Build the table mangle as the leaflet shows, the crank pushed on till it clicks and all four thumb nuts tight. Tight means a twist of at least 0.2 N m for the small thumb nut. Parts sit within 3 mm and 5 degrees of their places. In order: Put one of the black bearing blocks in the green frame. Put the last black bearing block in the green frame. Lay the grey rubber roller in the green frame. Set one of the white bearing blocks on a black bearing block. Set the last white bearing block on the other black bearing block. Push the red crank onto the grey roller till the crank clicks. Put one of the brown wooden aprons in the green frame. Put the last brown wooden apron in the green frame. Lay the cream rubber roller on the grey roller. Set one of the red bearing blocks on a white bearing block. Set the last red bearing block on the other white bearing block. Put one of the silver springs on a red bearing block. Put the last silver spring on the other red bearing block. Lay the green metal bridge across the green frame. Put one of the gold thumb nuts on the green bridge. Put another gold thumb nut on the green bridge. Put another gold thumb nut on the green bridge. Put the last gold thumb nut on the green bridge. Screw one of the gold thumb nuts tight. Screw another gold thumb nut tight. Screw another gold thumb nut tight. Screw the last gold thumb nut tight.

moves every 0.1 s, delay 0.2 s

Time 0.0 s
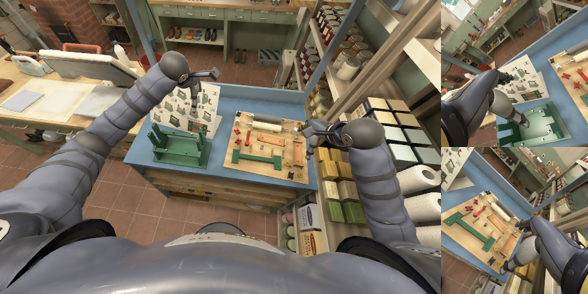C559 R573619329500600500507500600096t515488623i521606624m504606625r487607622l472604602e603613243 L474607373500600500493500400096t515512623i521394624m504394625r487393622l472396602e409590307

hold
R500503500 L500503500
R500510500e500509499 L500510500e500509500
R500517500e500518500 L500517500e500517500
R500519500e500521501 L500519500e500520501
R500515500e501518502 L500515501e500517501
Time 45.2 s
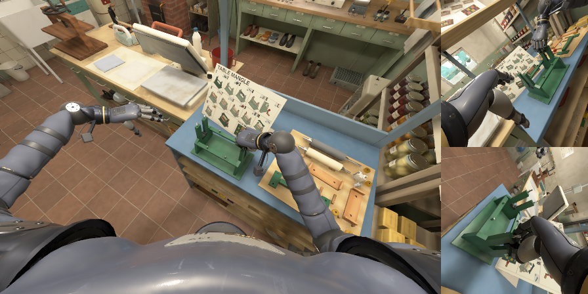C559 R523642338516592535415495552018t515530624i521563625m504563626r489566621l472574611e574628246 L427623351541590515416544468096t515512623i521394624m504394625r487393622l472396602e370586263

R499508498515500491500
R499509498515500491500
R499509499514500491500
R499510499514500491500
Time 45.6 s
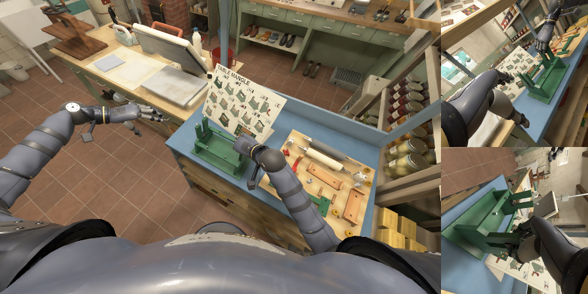C559 R523644337529579555414496551018t514530624i521563625m504564626r489566621l472574611e573628236 L427623351541590515416544468096t515512623i521394624m504394625r487393622l472396602e370586263

R499510499515500490500
R499511499515500491500
R499513499511500493500
R500516500507500495500e492500487
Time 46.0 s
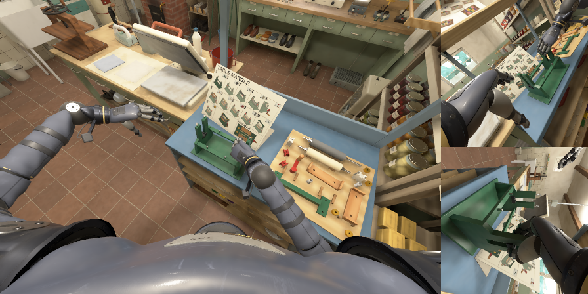C559 R523647337539559570414497551018t514530624i521563625m504563626r489566621l472574611e569629226 L427623351541590515416544468096t515512623i521394624m504394625r487393622l472396602e370586263

R500519500504500497500e499500495
R500520500e500500498
R500519500
R500517500
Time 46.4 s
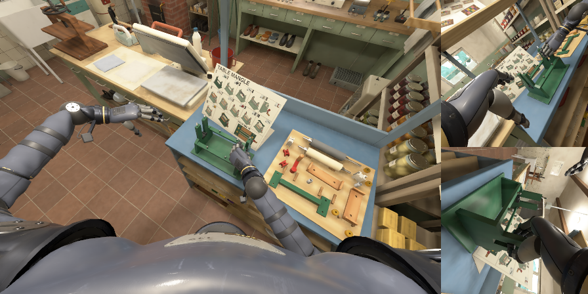C559 R523654337543550576414498550018t514530624i521563625m504563626r489566621l472574611e567629223 L427623351541590515416544468096t515512623i521394624m504394625r487393622l472396602e370586263

R500513500
R500509500
hold
hold
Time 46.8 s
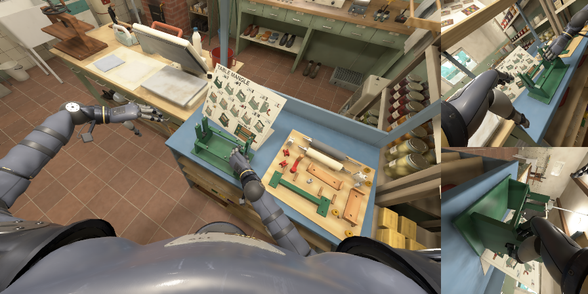C559 R523660337543550576414498550018t514530624i521563625m504563626r489566621l472574611e565629222 L427623351541590515416544468096t515512623i521394624m504394625r487393622l472396602e370586263

hold
Rt501506498i500497499m500497499r500503501l500503500
R500499501t500499500i500499500m500499500r500501500l500501500
Rt500499500i500502500m500502500r500501500l500501500
R500498500t500498500i500503500m500503500r500502500l500502500
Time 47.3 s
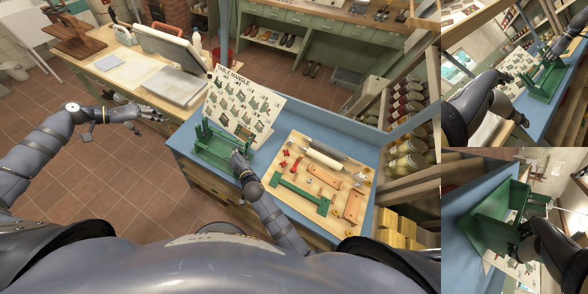C559 R523661337543550576414498550019t514529624i521563625m504563626r489568621l472575611e565629222 L427623351541590515416544468096t515512623i521394624m504394625r487393622l472396602e369586263

R501489500t500497500i500504500m500505500r500504500
R500480500t500493500i500507500m500509500r500507500l500505501
R500473500i500506500r499504500l500506500
R501468500499500501500t501497500m500504499r499501500l500505499
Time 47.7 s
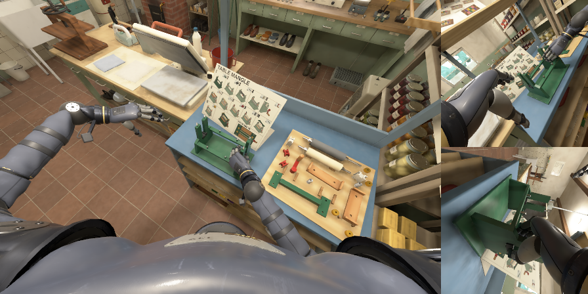C559 R523658337543550576414498550026t514526624i521567625m504567626r489570621l472577611e566629222 L427623351541590515416544468096t515512623i521394624m504394625r487393622l472396602e370586263

R501462501494501504500t501499500i500502500l501500498
R501458502489501507500l500500498
R501456502486500509500l501495498
R504457503484501510500l499499499
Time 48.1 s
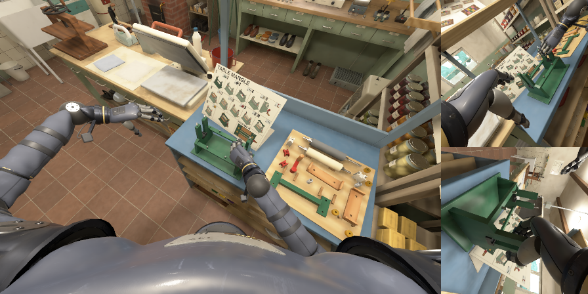C559 R523643337541556572414497551036t515521624i521572625m504572625r488573621l473581611e571629230 L427623351541590515416544468096t515512623i521394624m504394625r487393622l472396602e370586263

R514464507485505511500l500496500
R526475511488510512500
R538490514493515512500l500497500
R546502516496518510500
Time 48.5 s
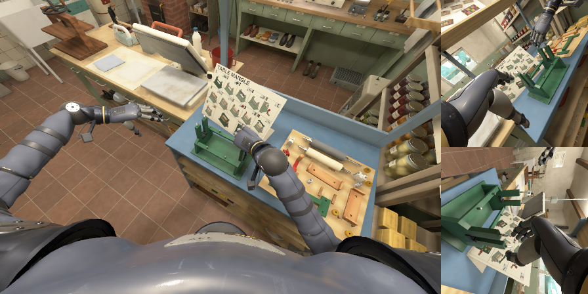C559 R527626338533576556417495556036t515521624i521572625m504572625r488573621l473577610e572628245 L427623351541590515416544468096t515512623i521394624m504394625r487393622l472396602e370586263

R550508516497519509500
R551509515498520509500
R550510513498520509500
R549510512498520509500e497501498
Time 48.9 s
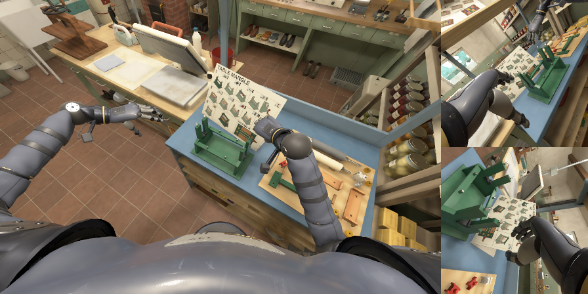C559 R547628345533585542437487576036t515521624i521572625m504572625r488573621l472575610e575627244 L427623351541590515416544468096t515512623i521394624m504394625r487393622l472396602e369586263

R550512510498520508500e495501499
R550513507498520508500
R550514504498520509500
R550516503498520509500
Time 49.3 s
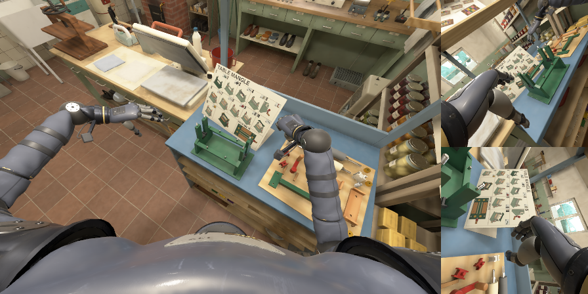C559 R570633349531591529465483592036t515521624i521572625m504572625r488573621l472575610e574628243 L427623351541590515416544468096t515512623i521394624m504394625r487393622l472396602e370586263

R550517503497520508500
R550517504497520508500
R549518505498520509500
R549519505498519508500
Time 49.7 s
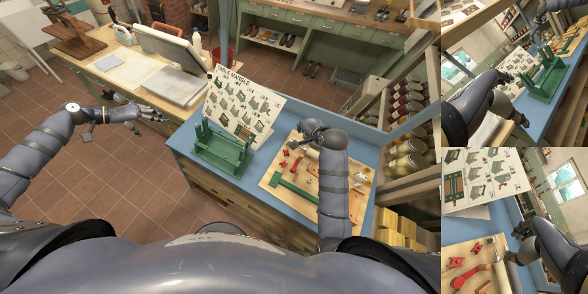C559 R592641350525596516497484599036t515521624i521572625m504572625r488573621l472575610e574627246 L427623351541590515416544468096t515512623i521394624m504394625r487393622l472396602e369586263

R549520506498519508500
R548521507498519508500
R548522507498519508500
R548522508498518508500
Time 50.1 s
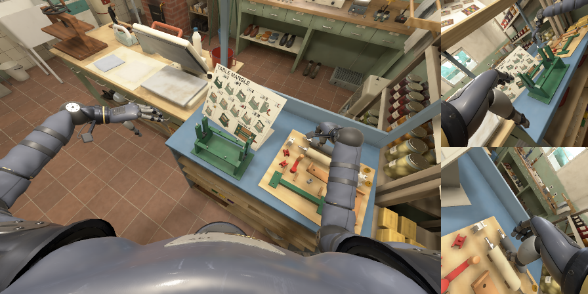C559 R613650352514599507528490595036t515521624i521572625m504572625r488573621l472575610e577625254 L427623351541590515416544468096t515512623i521394624m504394625r487393622l472396602e370586263

R546523508498518507500
R542523507498516506500
R527522505499510504500
R512519502500505501500
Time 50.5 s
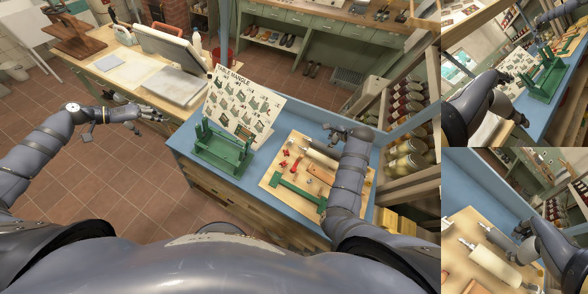C559 R633660354502600501554498584036t515521624i521572625m504572625r488573621l472575610e582619265 L427623351541590515416544468096t515512623i521394624m504394625r487393622l472396602e369586263

R503511500
hold
hold
hold
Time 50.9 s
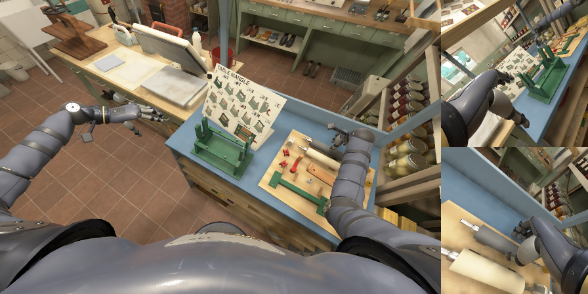C559 R638667355499600500560500580036t515521624i521572625m504572625r488573621l472575610e583618267 L427623351541590515416544468096t515512623i521394624m504394625r487393622l472396602e369586263

R499508501t500495500i500505500m500505500r499505500l500505500
R499516501t500490500i500510500m500510500r499510500l501508500
R499520501
R499520501r500506500l500506500
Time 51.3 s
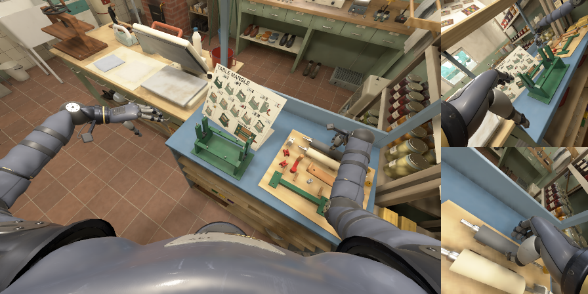C559 R638669355500600500560500580040t515519624i521575625m504575625r488575621l472577610e583618268 L427623351541590515416544468096t515512623i521394624m504394625r487393622l472396602e369586263

R499517500
R500512500
R500506500
hold
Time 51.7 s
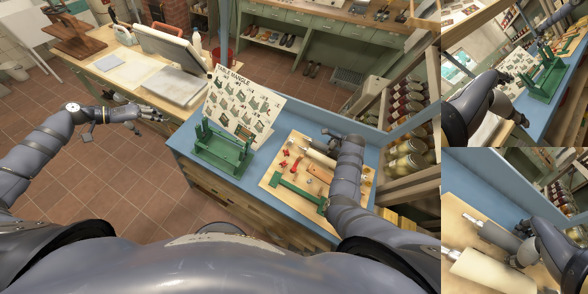C559 R638677356500600500560500580056t515512624i521582625m504582625r487583621l473585610e582618269 L427623351541590515416544468096t515512623i521394624m504394625r487393622l472396602e370586263

hold
Rt500505500i500496500m500496500r500496500l500498500
Rt500506500i500495500m500495500r500495500l500497500
Ri500495500r500495500
Rt500504500i500495500m500495500r500495500l500497499
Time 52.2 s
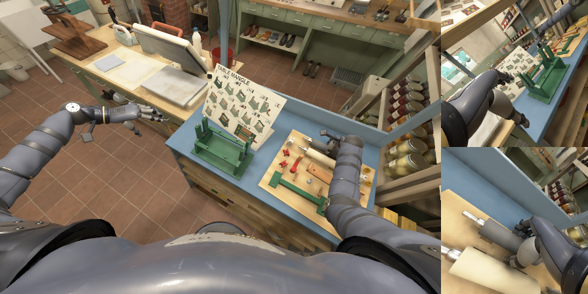C559 R638678356500600500560500580052t515513624i521580625m504580625r487581621l473584610e582618269 L427623351541590515416544468096t515512623i521394624m504394625r487393622l472396602e370586263

Rt500504500i500495500m500495500r500495500l500497500
Ri500495500m500495500r500495500l500497500
Rt500503500i500495500m500495500r500495500l500495500
Rt500503500i501500500m500501500r501500500
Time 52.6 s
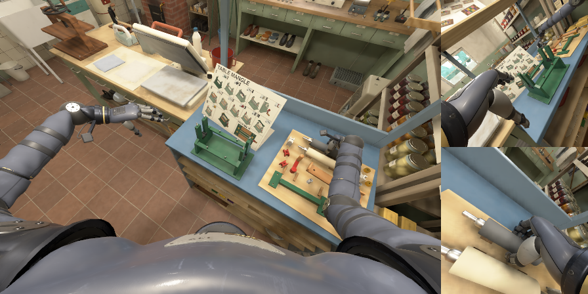C559 R638678356500600500560500580041t515519624i521575625m504575625r487575621l473580609e582618269 L427623351541590515416544468096t515512623i521394624m504394625r487393622l472396602e369586263

Rt501511498i500494499m500497499r500499500l500492500
Rt502525494i500487497m500494498r500497499
R500499499t503535488i499480494m501489496r500495499
R500495500t503533489m501489497r500494499
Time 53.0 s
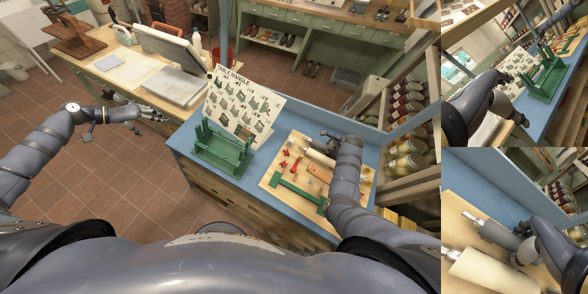C559 R638678356500600500560500580038t516521624i521573626m504574625r488574622l472573609e582618269 L427623351541590515416544468096t515512623i521394624m504394625r487393622l472396602e369586263

R500489500t503534488i499478494m501487497l500498500
R500479500i499479494m500488497
R500472500500500499500l500498500
R500471500r501495499l500498500
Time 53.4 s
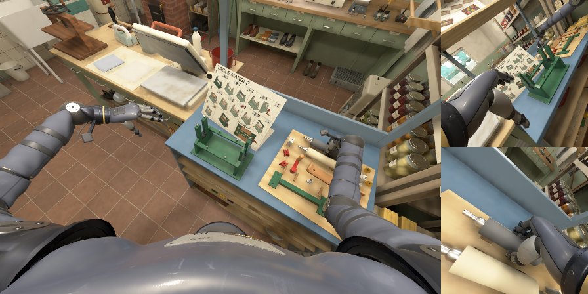C559 R637676355500600500560500580035t516522624i521572625m504572625r487572621l472570609e582618267 L427623351541590515416544468096t515512623i521394624m504394625r487393622l472396602e369586262

R500477500500500500500
R500487500
hold
hold
